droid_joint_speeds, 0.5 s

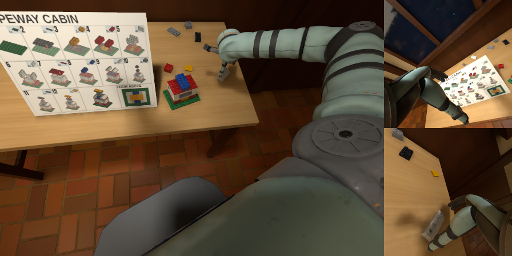R joints 60 78 -73 95 70 -87 139, 520 -476 746, 0 0 -100, 40 -92 0, 81, tips 12 -10 103, 18 88 104, 3 89 105. L joints 150 49 -94 100 131 -95 109, 468 3 1178, 0 0 -100, -100 0 0, 81, tips 13 10 103, 18 -89 104, 3 -90 105. Torso joints 178. Base. Head -30 55. Camera 159 -38 1272, 31 -29 -91, -49 -87 10

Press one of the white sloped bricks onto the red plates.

[-0.06, -0.10, -0.02, -0.10, -0.10, 0.06, 0.02, 0.00, 0.000, 0.000, 0.000, 0.000, 0.000, 0.000, 0.000, 0.000, 0.000, 0.00, 0.00, 0.00, 0.00, 0.00, 0.00, 0.00, 0.00, 0.000, 0.000, 0.000, 0.000, 0.000, 0.000, 0.000, 0.000, 0.000, 0.000, 0.000, 0.000, 0.000, 0.00, 0.00]
